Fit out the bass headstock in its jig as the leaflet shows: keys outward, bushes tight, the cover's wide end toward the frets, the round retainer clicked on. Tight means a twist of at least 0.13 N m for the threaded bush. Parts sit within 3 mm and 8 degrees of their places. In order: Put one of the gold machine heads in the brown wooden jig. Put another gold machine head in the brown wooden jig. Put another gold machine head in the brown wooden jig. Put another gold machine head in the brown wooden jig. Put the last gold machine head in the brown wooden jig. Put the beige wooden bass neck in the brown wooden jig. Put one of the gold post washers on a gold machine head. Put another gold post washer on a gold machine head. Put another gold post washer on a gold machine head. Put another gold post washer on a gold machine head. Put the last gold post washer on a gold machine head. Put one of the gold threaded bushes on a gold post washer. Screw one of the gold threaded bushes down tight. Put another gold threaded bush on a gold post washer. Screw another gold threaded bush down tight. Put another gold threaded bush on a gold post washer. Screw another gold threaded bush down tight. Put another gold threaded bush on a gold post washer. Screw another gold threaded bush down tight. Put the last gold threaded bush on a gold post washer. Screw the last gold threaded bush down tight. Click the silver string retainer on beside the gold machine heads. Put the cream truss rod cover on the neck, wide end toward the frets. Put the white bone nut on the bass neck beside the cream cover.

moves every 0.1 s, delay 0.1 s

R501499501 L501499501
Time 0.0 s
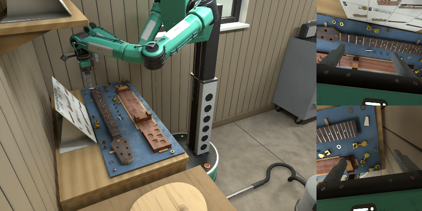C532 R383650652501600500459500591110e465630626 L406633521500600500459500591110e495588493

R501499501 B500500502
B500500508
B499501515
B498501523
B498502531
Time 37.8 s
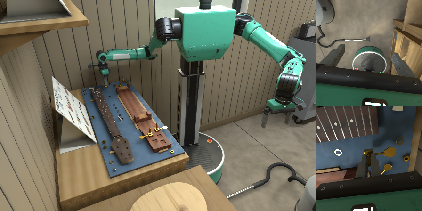C532 R398692637500600501459499591008e483646675 L633664463500600500402500480110e680619543

hold
R500499501
hold
R500497501
R501485501
R501473496499499500500
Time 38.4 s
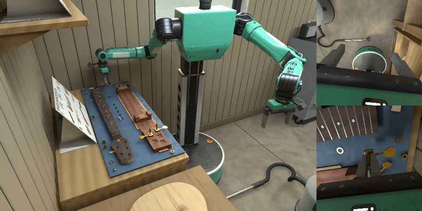C532 R399689637500600501459499591008e482645676 L633664463500600500402500480110e680619543

R501471479499495500500
R502476459500490500500
R503487445500487500500
R504495436500486500500e470509478
R505499435500486500500e469511474
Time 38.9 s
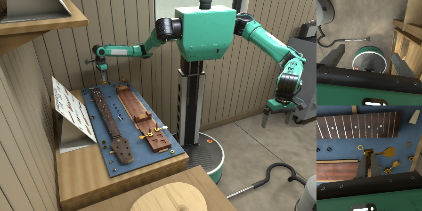C532 R400677621499600500447499585008e473642674 L633664463500600500402500480110e680619543

R507499436499485500500
R509499440499485500500
R510498447499487500500
R509498459499490500500
R508498471500493500500
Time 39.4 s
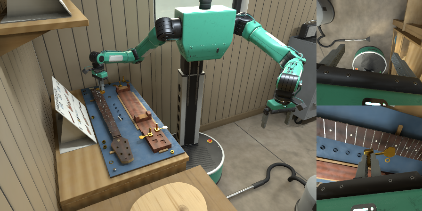C532 R404678587499600500426499568008e457647659 L633664463500600500402500480110e680619543

R506499482500495500500
R504499487499496500500
R506499481499495500500e488498491
R510498470500492500500e477488489
R516498458500489500500e471488480
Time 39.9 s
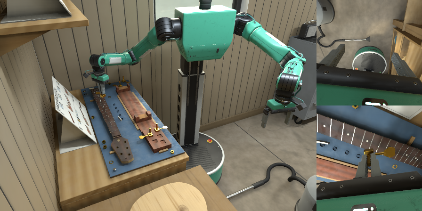C532 R408678572499600500418500558008e451647653 L633664463500600500402500480110e680619543

R521499450500487500500
R522498451499487500500e474498467
R520497459499488500500e472485474
R517498472499491500500e477484482
R512498483499494500500e487492486
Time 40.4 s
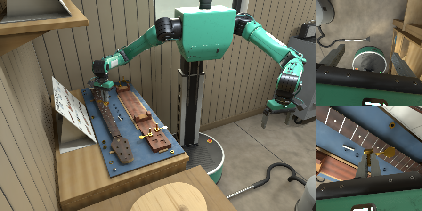C532 R419678547499600500407499538008e436641639 L633664463500600500402500480110e680619543

R509498488499496499500
R510499486500496500500
R516499477500493500500
R523499467500490500500
R531498458500487500500
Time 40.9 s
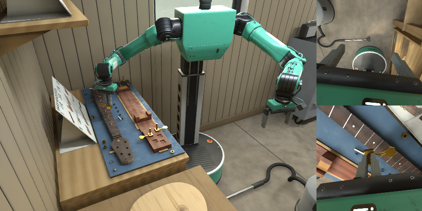C532 R425678539500600500404500529008e430639630 L633664463500600500402500480110e680619543

R535498456499486500500
R532498463499488500500
R527498472499490499500
R519498483499494499500
R513498490499496500500
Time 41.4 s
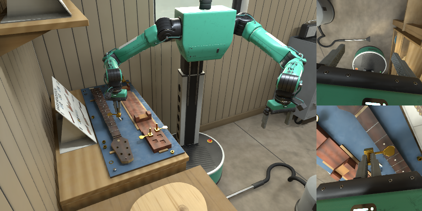C532 R442678517500600500400500505008e423635609 L633664463500600500402500480110e680619543

R513498489500496500500
R518498484500494500500
R528499476500491500500
R538499469500489500500e494486454
R541497468499488500500e494479449
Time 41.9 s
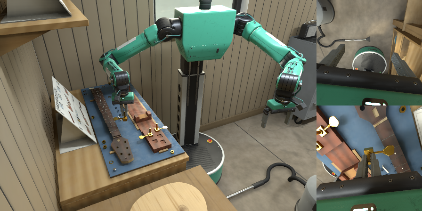C532 R454678507499600500400499493008e421632596 L633664463500600500402500480110e680619543

R539497472499489499500e502490454
R540498474499489499500e515513458
R546498471499487499500e528529454
R551499468499487499500
R549502470499488500500
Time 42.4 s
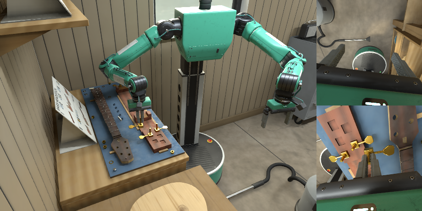C532 R477678491500600500404500471008e426633571 L633664463500600500402500480110e680619543

R542508475500489500500
R527518485500493500500
R513527494499497500500
R504528500
R501522502
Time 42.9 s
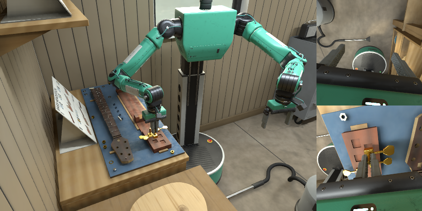C532 R493686481500600500409500458008e440644557 L633664463500600500402500480110e681619543

R501512501
hold
hold
hold
hold
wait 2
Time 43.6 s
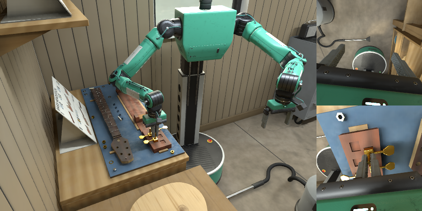C532 R493692481500600499409499458008e441646558 L633664463500600500402500480110e681619543

R501498502
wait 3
R501501501
R501504500500501500500
R501506501
R501506501500501500500
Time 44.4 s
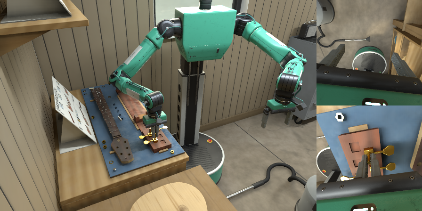C532 R493694481500600499409500459008e441646558 L633664463500600500402500480110e680619543

hold
hold
hold
R500502501500500500514
hold
hold
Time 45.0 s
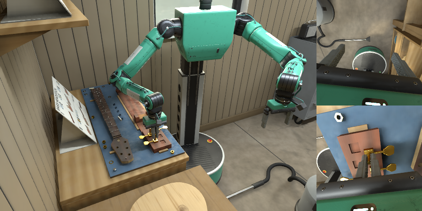C532 R493695481500600500409500460013e441647558 L633664463500600500402500480110e680619543

R501498502
R501493502
R501486501
R501479501
R500475501
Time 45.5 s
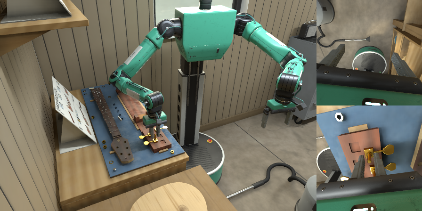C532 R493694481500600500409500460022e441646558 L633664463500600500402500480110e680619543

R500475501
R501480501
R501488502
R501494501
hold
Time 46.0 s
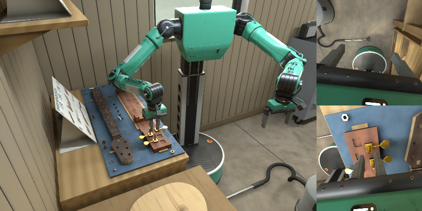C532 R493683481500600499409500460022e440643556 L633664463500600500402500480110e680619543

hold
hold
R502499501
R504499500500499500500 B500500497
R508499498 B500500493
R511499495500498500500 B500500490
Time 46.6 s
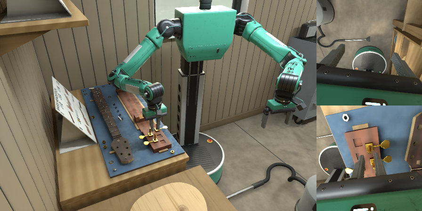C532 R493682481500600500409500459022e440644556 L633664463500600500402500480110e680619543

R514499494500497500500 B500500487
R517498493499497500500 B500500484
R520499492499496500500 B500500482
R521499491500496500500 B500500480
R522499490500496500500 B500500479
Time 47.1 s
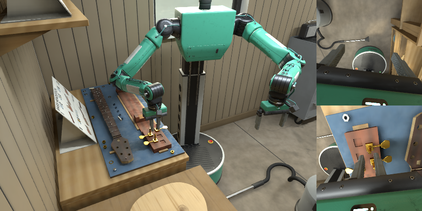C532 R493682481500600499409500459022e442646557 L624664460500600500401500486110e676619537

R522498490500496500500 B500500478
R523499490500496500500 B500500478
R522498490499496500500 B500500479
R520498491499496500500 B500500480
R519499493500496500500 B500500481
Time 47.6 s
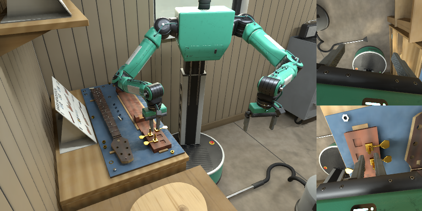C532 R493682481500600500408500460022e445648558 L610664455500600500400500494110e668619528

R517499494500497500500 B500500484
R514499494500498500500 B500500487
R511498496500498500500 B500500490
R507499498 B500500493
hold
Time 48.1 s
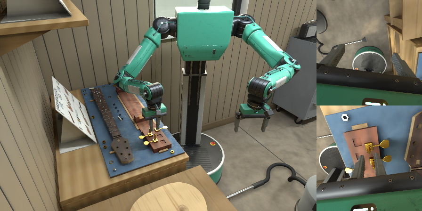C532 R493682481500600500408500460022e447649559 L600664453500600500400500499110e662619523

R501499500
hold
hold
R490499510500499500500e485490506
R479499521500497500500e471484517
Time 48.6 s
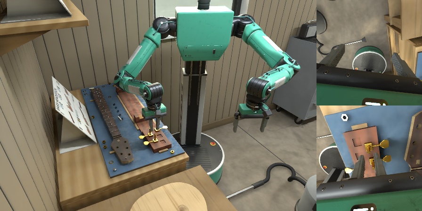C532 R493682481500600500408500460022e447649559 L599664453500600500400500500110e661619522

R466499532500496500500
R459500539500495500500
R455499544500494500500
R454499546501493500505
R456499547501493500500
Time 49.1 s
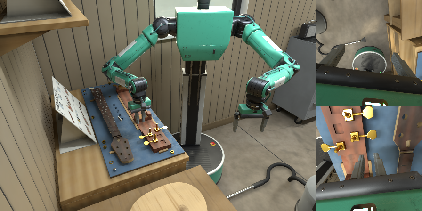C532 R471682500500600499413500452022e427640578 L599664453500600500400500500110e661619522

R459499547500494500497
R465499542500495500500
R472499535501495500500
R482499525
R490499516500498500500
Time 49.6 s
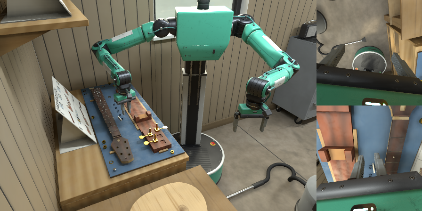C532 R452682520500600500418500443024e410616602 L599663453500600500400500500110e661619522

R492499515500498500500
R488499519500498500500
R483499528500497500500
R479499537500495500500e495413500
R477498545500494500500e504404494
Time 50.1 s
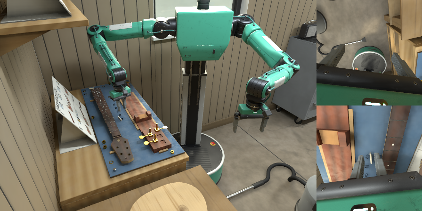C532 R445683530500600500421500439024e405593608 L599664453500600500400500500110e661619522

R476498550500494500500
R479498546500495500500
R485498536500496500500
R490499526
R494499516501499500500
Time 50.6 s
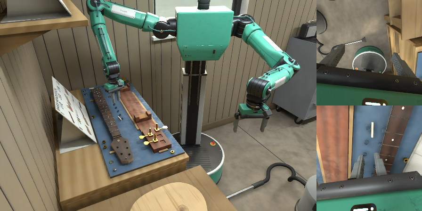C532 R433682553500600499427499431024e410553606 L599664453500600500400500500110e661619522

R495499517501498500500
R493499525500497500500
R490499539500495500500
R488499552500494500500
R488499556500494500500
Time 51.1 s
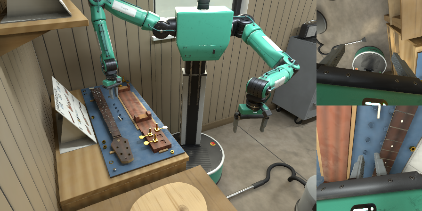C532 R426682569500600500432500427024e413544607 L599664453500600500400500500110e661619522

R490499553500495500500
R494499542500496500500
R497499529500497500500
R499499521501498500500
R500499517501498500500
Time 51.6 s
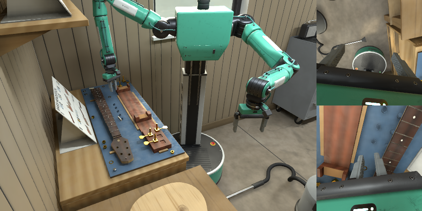C532 R422682591500600499438500422024e417536610 L599664453500600500400500500110e661619522

R500500524500497500500
R499500535500496501500
R499499549500495501500
R500499559500494500500
R503499565500494500500
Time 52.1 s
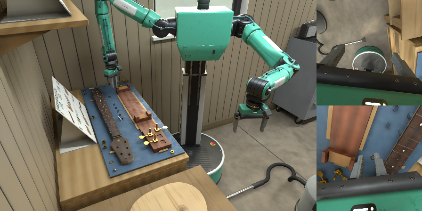C532 R420682611500600500444500417024e418535620 L599664453500600500400500500110e661619522

R506499565500494500500
R507499565500494500500
R507500564501494500500
R507506553501495500500
R506512539501496500500
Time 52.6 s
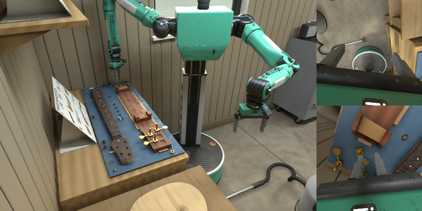C532 R422682642500600499453499412024e425535645 L599664453500600500400500500110e661619522

R503518522
R501521509
R501514502
R501505500
hold
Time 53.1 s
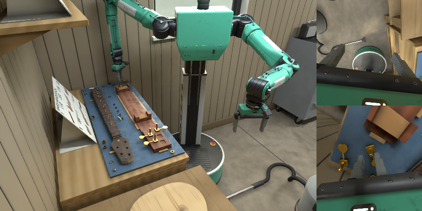C532 R423691653500600500457500410024e425543656 L599664453500600500400500500110e661619522

hold
R499509500
R498519498
R498522499
R500519500
